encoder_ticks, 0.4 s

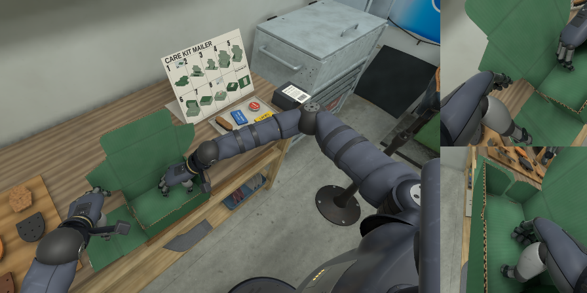R joints 80 28 -100 90 71 -37 16, 569 -9 838, 1 2 -100, 60 80 2, 56, tips 15 13 124, 21 85 126, 4 84 125, -12 83 122, -27 85 109. L joints 65 57 -68 105 63 -50 21, 593 204 944, 14 -10 -98, -86 48 -17, 96, tips 15 12 123, 21 -106 124, 4 -106 125, -12 -107 122, -28 -105 102. Torso joints 670. Base. Camera 205 178 1578, 44 -46 -78, -69 -72 4
2954,2370,910,3067,2851,1621,2228,56,15,13,124,21,85,126,4,84,125,-12,83,122,-27,85,109,2792,2695,1280,3244,2768,1482,2287,96,15,12,123,21,-106,124,4,-106,125,-12,-107,122,-28,-105,102,670,0,0,2048

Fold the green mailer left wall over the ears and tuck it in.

2950,2372,907,3066,2850,1625,2226,65,15,3,124,21,82,126,4,84,126,-12,84,122,-27,85,109,2820,2600,1235,3139,2702,1355,2426,96,15,12,123,21,-106,124,4,-106,125,-12,-107,122,-28,-106,102,670,0,0,2048
